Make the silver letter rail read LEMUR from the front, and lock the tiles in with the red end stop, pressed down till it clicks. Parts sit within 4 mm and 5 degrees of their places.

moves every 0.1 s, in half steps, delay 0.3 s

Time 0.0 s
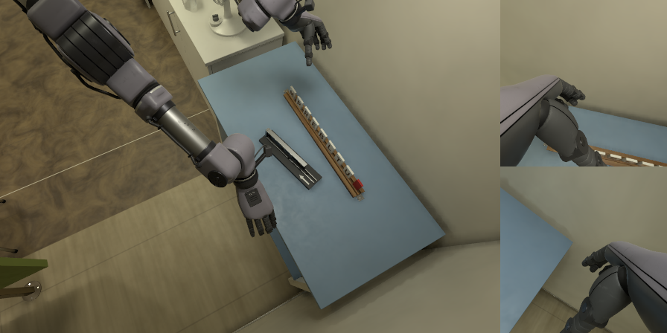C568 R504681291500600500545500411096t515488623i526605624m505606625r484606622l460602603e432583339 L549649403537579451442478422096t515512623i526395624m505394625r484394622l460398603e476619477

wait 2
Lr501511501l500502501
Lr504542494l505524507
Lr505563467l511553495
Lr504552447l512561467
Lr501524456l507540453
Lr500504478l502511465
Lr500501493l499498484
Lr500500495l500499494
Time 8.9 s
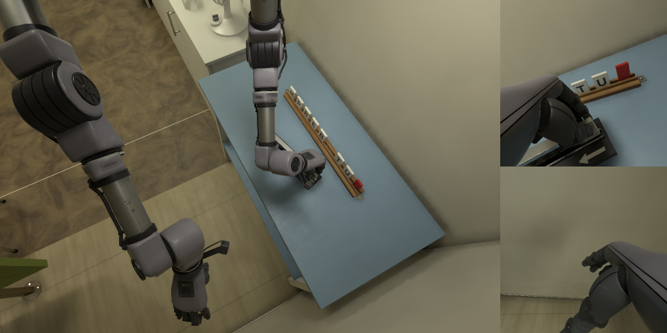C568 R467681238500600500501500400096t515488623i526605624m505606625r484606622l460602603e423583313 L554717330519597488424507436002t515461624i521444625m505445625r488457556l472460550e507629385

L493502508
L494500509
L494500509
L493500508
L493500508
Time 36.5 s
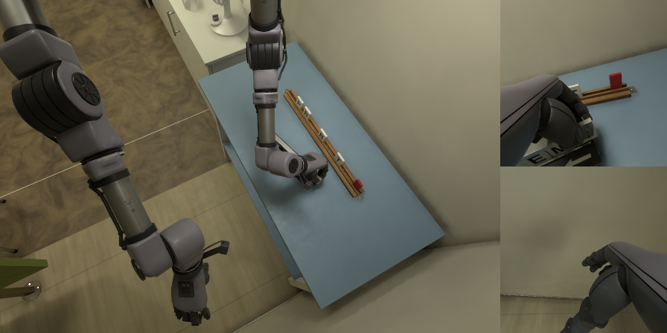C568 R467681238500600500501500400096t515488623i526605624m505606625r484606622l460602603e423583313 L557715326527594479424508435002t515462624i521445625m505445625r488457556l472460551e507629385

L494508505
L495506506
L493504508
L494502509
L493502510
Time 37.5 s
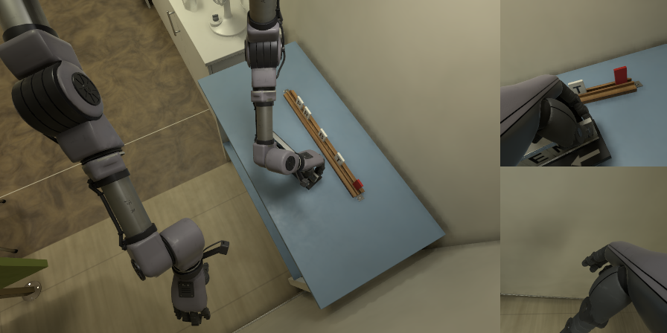C568 R467681238500600500501500400096t515488623i526605624m505606625r484606622l460602603e423583313 L554718330527594480424508436002t515462624i521445625m505445625r488457556l472460551e506629387

L491502509
L491502509
L494500509
L494500509
L493500508
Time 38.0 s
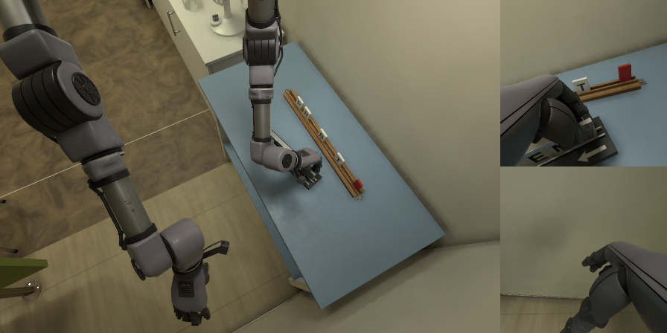C568 R467681238500600500501500400096t515488623i526605624m505606625r484606622l460602603e423583313 L552719332527594480424508436002t515462624i521445625m505445625r488457556l472460551e504629389

L491500509
L493498510
L493498508
hold
L498500501
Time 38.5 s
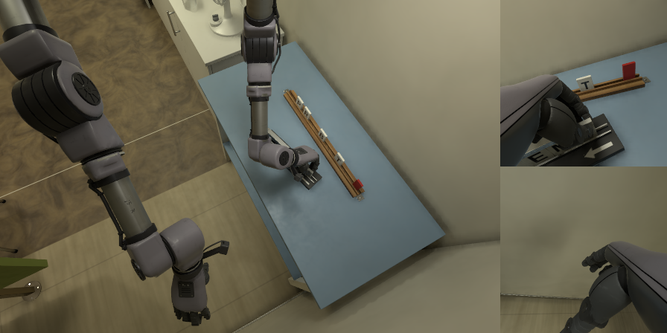C568 R467681238500600500501500400096t515488623i526605624m505606625r484606622l460602603e423583313 L550719334527594480424508436002t515462624i521445625m505445625r488457556l472460551e503629392

hold
hold
Lt503482493i499510496m500509496
L502500499t500497499i500502499m500502499
Lt500501500i500499500m500499500
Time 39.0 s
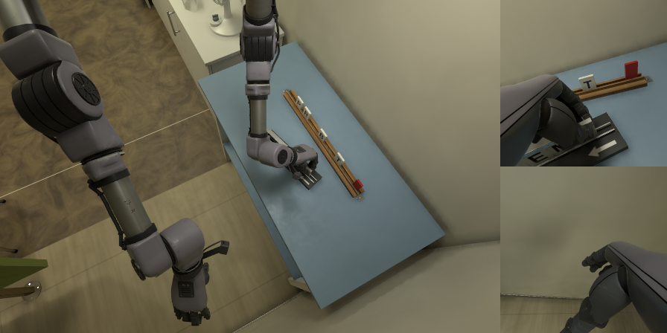C568 R467681238500600500501500400096t515488623i526605624m505606625r484606622l460602603e423583313 L549719335527594480424508436002t515462624i521445625m505445625r488457556l472460551e503629392

hold
Lt500500499i500499500m500499500
Li500499500
L502498499t500503500i500496500m500496500
L502496499t500508500i501492500m500491499r500502504l500501503
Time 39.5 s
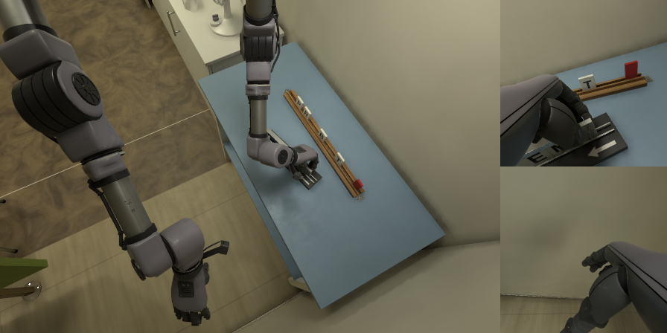C568 R467681238500600500501500400096t515488623i526605624m505606625r484606622l460602603e423583313 L550719335527594480424508436006t515464624i521443625m505444625r488457556l472460551e503629392

L503488498t500511501i501491500m500489500r500501505l500501504
L505478496t500507500m500492500r500500506l500501504
L504464499503500500500r500501506l500501505
L506456515507502500500r500501505l500501504
L508462556514506499500i500499500l500501504
